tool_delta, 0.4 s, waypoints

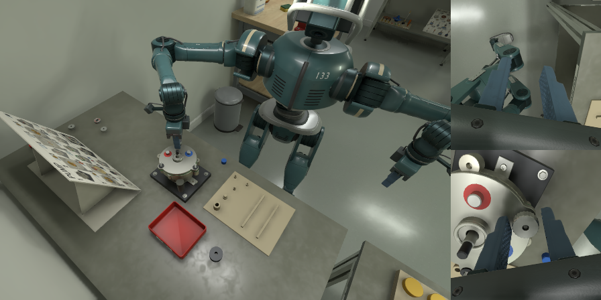R -132 640 555, -1 100 0, -2 0 100, 34. L 558 596 393, 0 100 1, -77 1 -64, 32. Base. Camera 777, 5 77 63, 100 -6 0

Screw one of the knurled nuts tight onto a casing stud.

R500500500500500393500 L500500500 B500500500
